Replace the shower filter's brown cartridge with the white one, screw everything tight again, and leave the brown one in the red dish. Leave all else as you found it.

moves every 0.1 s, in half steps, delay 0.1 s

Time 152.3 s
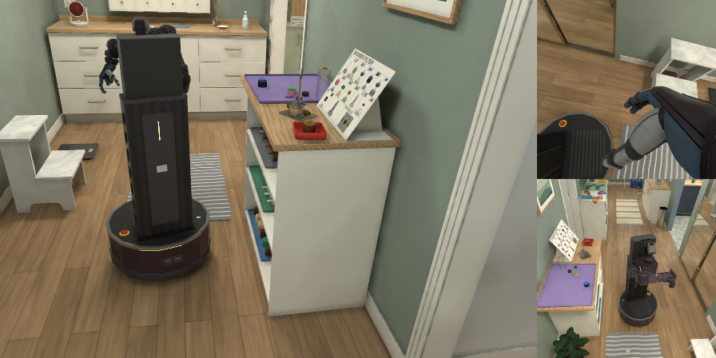C528 R316655762540583462412547510075t513496604i520583605m505583605r492534555l482533550e379597807

R499546498e500546500
R499546498e500546500
R499546498e500546500
R499544498e500546500
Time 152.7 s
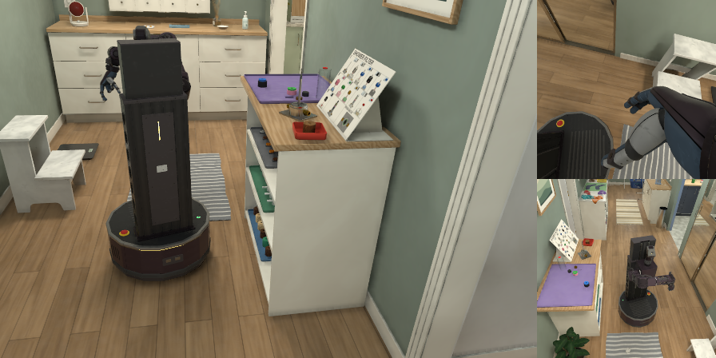C528 R315664762540583462412547510075t513496604i520583605m505583605r492534555l482533550e379606807

R500544500e500546500
R502544499e500544500
R501546497e500544500
R499544498e500544500
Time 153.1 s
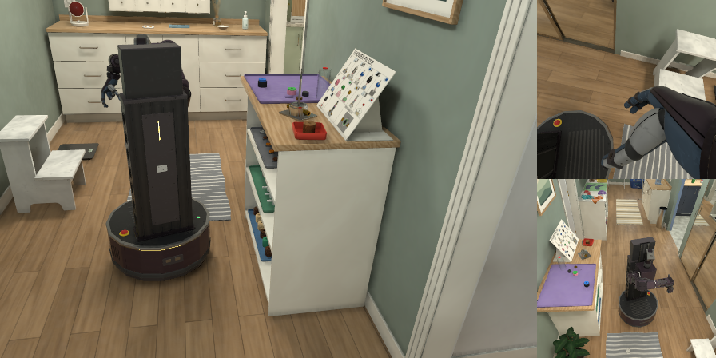C528 R316673762540583462412547510075t513496604i520583605m505583605r492534555l482533550e379615807

R499544498e500546500
R499546498e500546500
R499544498e500546500
R500540500e502542499
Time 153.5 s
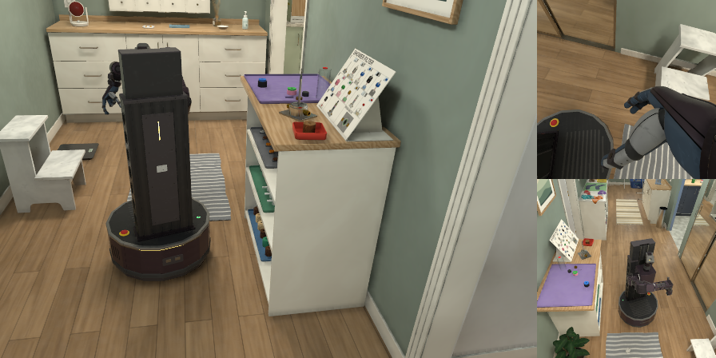C528 R316682761540583462412547510075t513496604i520583605m505583605r492534555l482533550e379624807

R500532500e503540498
R499526498e503532498
R499520498e502522499
R499512498e500512500
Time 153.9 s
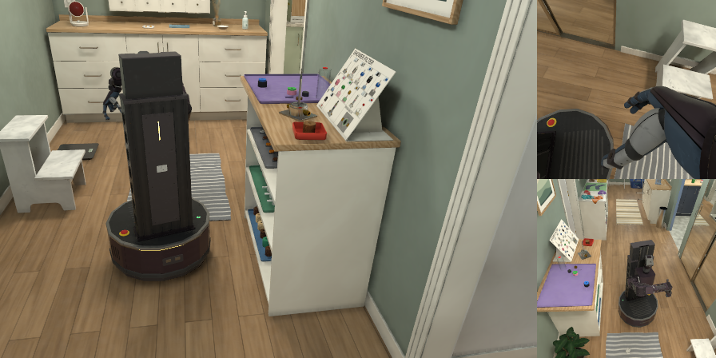C528 R316688762540583462412547510075t513496604i520583605m505583605r492534555l482533550e380631806

hold
hold
hold
hold
R499508498
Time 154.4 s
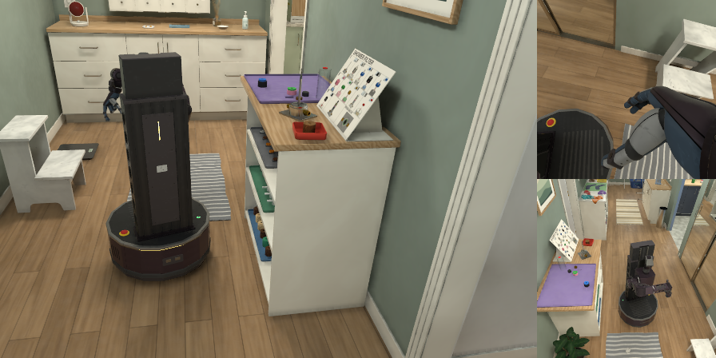C528 R316688762540583462412547510075t513496604i520583605m505583605r492534555l482533550e379632806

R499516498e500516500
R499528498e500528500
R500536500e502538499
R500544500e500544500
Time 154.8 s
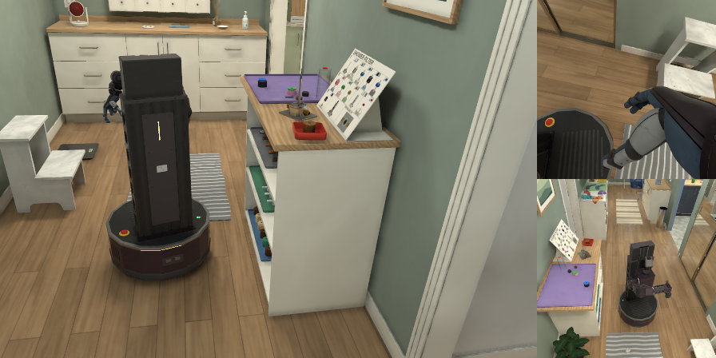C528 R315693762540583462412547510075t513496604i520583605m505583605r492534555l482533550e379636806

R500554500e499550503
R499556498e497550504
R499550498e498546501
R501546497e500544500
